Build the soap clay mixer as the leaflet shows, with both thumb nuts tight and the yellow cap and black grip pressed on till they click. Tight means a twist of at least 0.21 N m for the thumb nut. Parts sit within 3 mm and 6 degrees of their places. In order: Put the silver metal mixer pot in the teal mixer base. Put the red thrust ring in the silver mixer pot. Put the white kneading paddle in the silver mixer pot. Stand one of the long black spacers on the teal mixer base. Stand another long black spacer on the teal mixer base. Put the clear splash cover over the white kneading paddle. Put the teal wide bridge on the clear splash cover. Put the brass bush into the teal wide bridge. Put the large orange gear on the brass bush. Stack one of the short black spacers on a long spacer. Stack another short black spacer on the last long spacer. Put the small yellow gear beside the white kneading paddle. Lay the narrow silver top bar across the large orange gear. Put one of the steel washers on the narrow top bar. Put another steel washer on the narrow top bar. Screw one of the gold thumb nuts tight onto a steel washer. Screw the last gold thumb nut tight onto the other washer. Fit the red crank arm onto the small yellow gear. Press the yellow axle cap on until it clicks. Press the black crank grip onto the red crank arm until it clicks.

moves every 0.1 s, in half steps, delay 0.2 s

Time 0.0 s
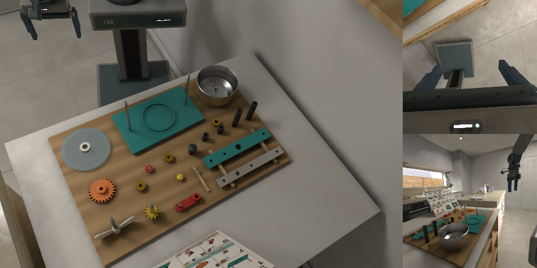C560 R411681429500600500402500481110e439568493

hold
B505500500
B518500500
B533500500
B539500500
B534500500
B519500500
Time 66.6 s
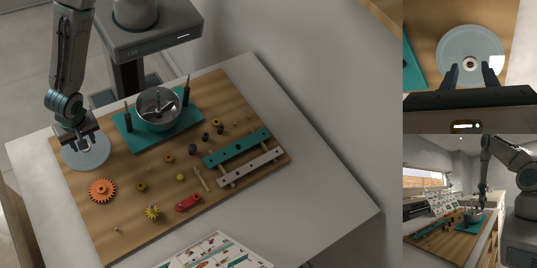C560 R433729365501600500417501444044e453598410

R501504502
R501500502
hold
hold
R500500500500500500460
R500500500500500500460
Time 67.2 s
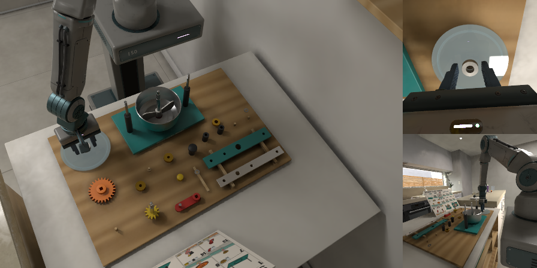C560 R433732365501600500417500444044e453600409

R500500500500500500469
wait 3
R501492502
R501480502
R500460500
R500442500
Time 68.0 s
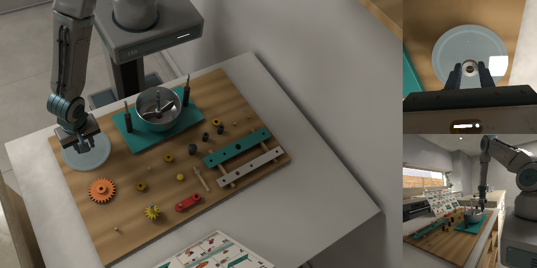C560 R433732365501600500417500444031e453599409

R498422501
R497408499
R500400500
R500396500e520456554
R500396500
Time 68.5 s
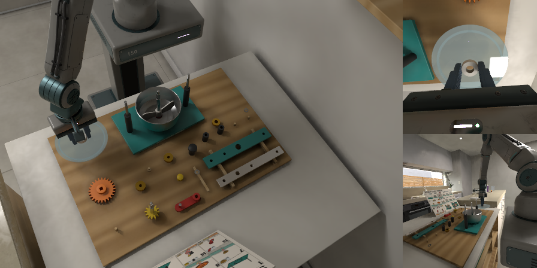C560 R433715365501600499417500444031e455590419

R506398501
R523406513
R545418527
R568446541
R583472548
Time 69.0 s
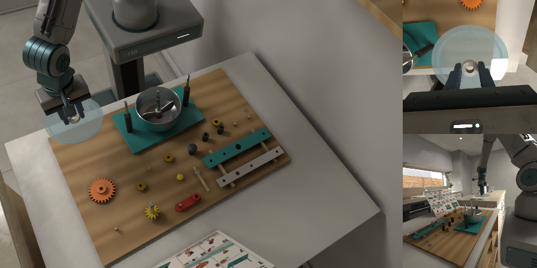C560 R435687366501600499417500444031e460578434

R589490553
R590498555
R590500555
R589500553
R589500553
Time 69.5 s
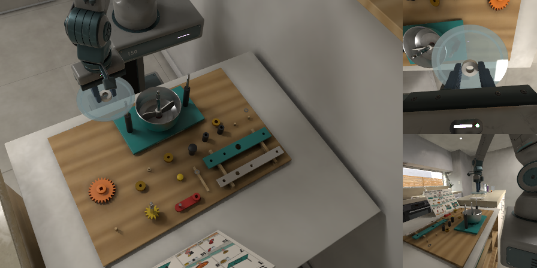C560 R457680379500600499417500444031e465571451

R589500553
R584506549
R575516543
R548534528
R519548514
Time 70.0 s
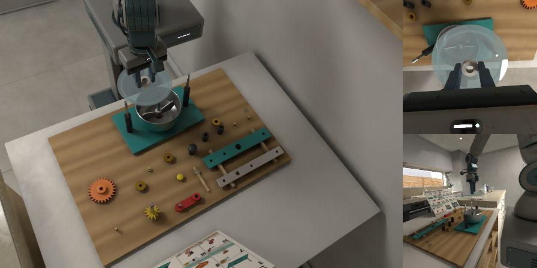C560 R480680393500600499417500444031e467568462

R504542502
R500528500
hold
hold
hold
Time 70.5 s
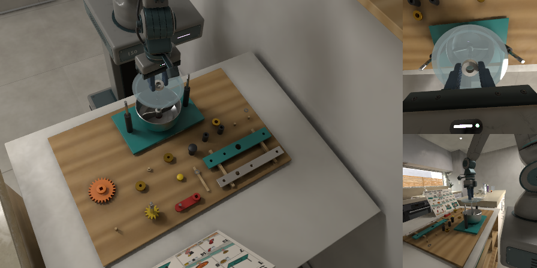C560 R487690397501600500417500444031e471569458

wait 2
R499502498
R499504498
R500508500
R500510500
R500510500
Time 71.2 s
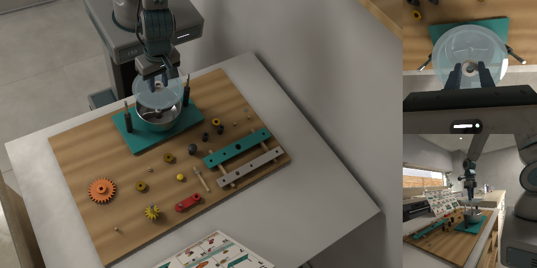C560 R487691397501600500417500444031e471569457

R500508500
R500508500
R500510500
R500510500
R500510500
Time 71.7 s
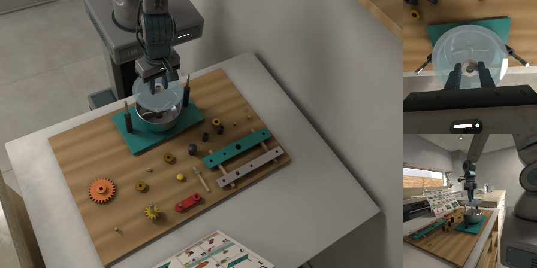C560 R487693397501600500417500444031e472570455

R500510500
R500510500
R500510500
R500510500
R500510500
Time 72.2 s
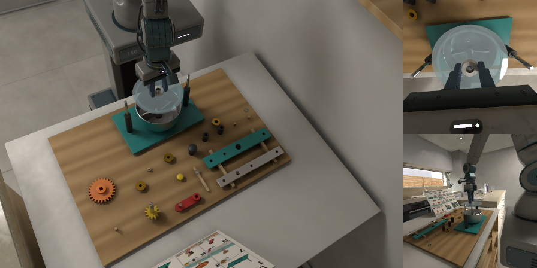C560 R487696397501600500417500444031e473571453

R500510500
R500510500
R500510500
R500510500
R500508500
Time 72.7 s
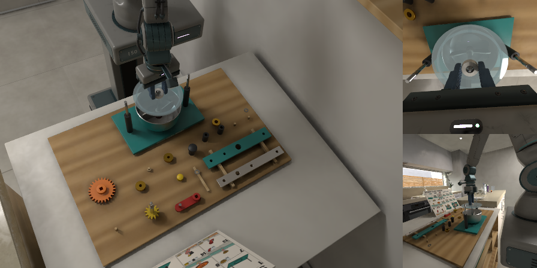C560 R487699397501600500417500444031e474572450

R500506500
hold
hold
hold
R500504500
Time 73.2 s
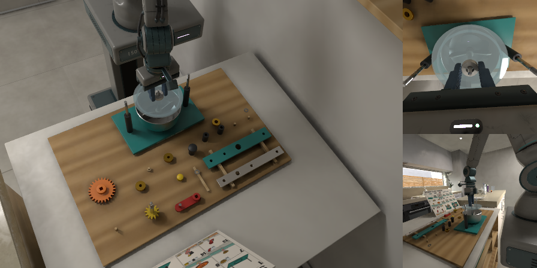C560 R487701397501600500417500444031e475573449

R500514500
R500524500
R500528500
R500524500
R500516500500500500500
R498508501
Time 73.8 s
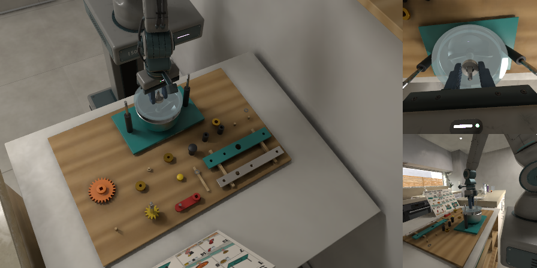C560 R487706397501600500417500444031e476574445

hold
hold
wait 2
R499502498
R499506498
R502508499
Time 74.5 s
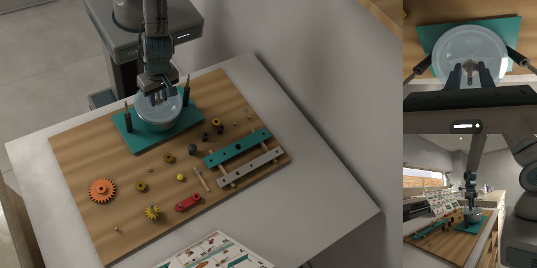C560 R487708397501600500417500444031e477575443

R503508501
R501508502
R498508501
R500506500
R500506500
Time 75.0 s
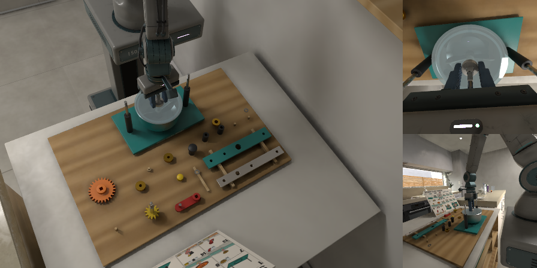C560 R487711397501600500417500444031e478576441

R500506500
R500506500
R500500500
hold
hold
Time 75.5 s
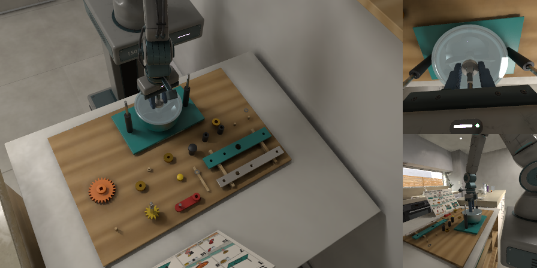C560 R487712397501600500417500444031e478577440

hold
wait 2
R500500500500500500514
R500500500500500500512
hold
hold
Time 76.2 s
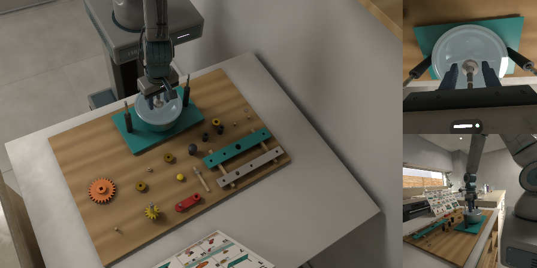C560 R487712397501600500417500444044e478577440

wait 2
R500492500
R500482500
R500464500
R498448501
R498428501
R502416499
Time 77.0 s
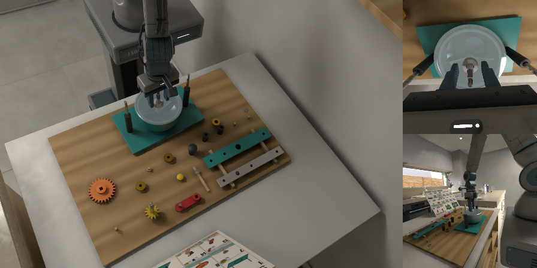C560 R487707397501600500417500444043e477575444

R511414498501492502500
R520424494501484502504
R531456489502476499500
R540490485502468499500
R544506483500466500500
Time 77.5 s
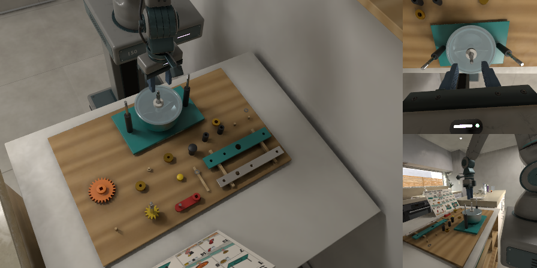C560 R489686396500600500421500439047e471569459

R545508484500466500500
R543506485500466500500
R544504483500466500500
R544504483500466500500
R543504485500466500500
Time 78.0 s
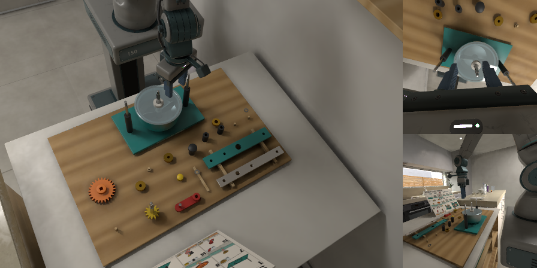C560 R500686392500600500443501418047e475571454

R543504485499466498500
R543506485499466498505
R543508485500466500500
R545510484500466500500
R548516482500466500500
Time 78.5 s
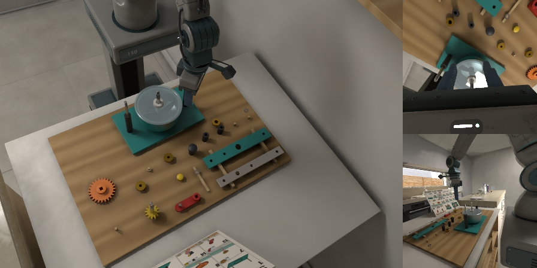C560 R512687388500600500472500404052e479574448

R550522481500466500500
R554532480500466500500
R556538479499466498503
R560546479499466498500
R564552476500466500500
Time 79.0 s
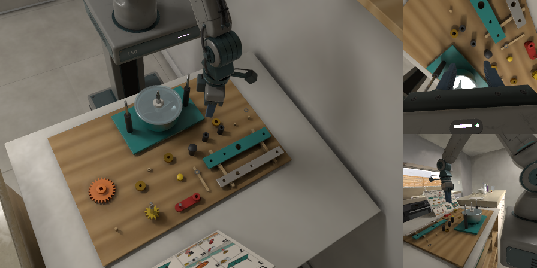C560 R526692383500600501504501400052e486579439

R565556475500466500496
R565556478499466498500
R563560479499466498500
R559568480500468500500
R546580483500476500500
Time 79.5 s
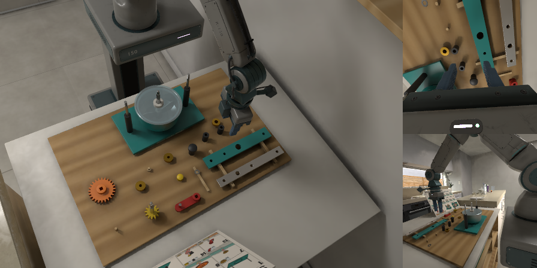C560 R543706377500600501536501407051e497592426

R529584490499484498500
R514574495
R503560498
R498540501
R498524501
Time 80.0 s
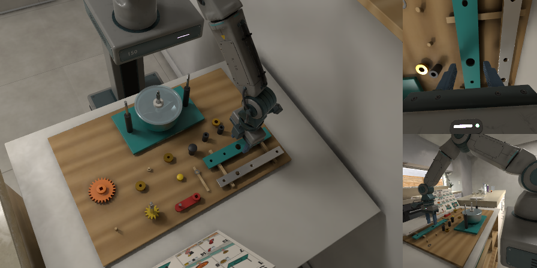C560 R554727373500600501553501416051e506608416

R500510500
hold
hold
hold
hold
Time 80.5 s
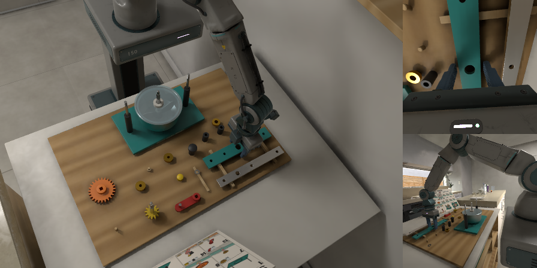C560 R554733373500600501553501415051e508612414

R500500500500500500460
R500500500500500500460
R500500500500500500460
R500500500500500500490
R500500500500500500490
R500500500500500500490
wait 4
R500494500
R500486500
R500470500
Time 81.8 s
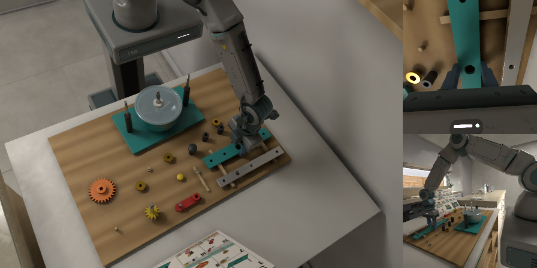C560 R554733373500600501553501415040e508612414

R498456501
R500440500
R500430500
R500420500
R497414499
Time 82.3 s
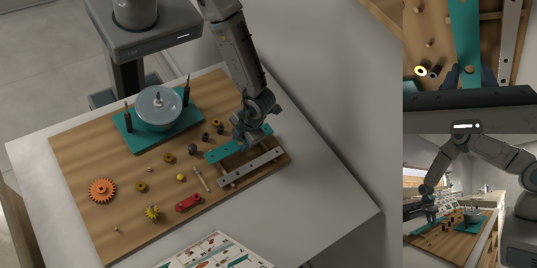C560 R554724373500600501553500415040e505606417

R494412502
R487412506
R476416511
R464424515
R449436518500498500500
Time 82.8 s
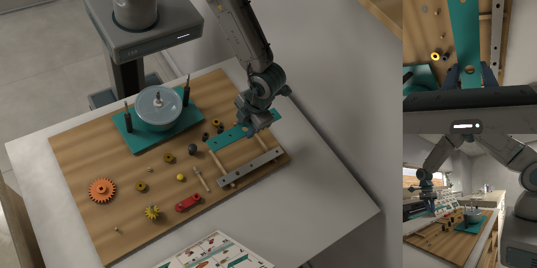C560 R553702374500600501553500415040e499594424

R437446521
R426460526
R420474528
R418488529501498502500
R418494529
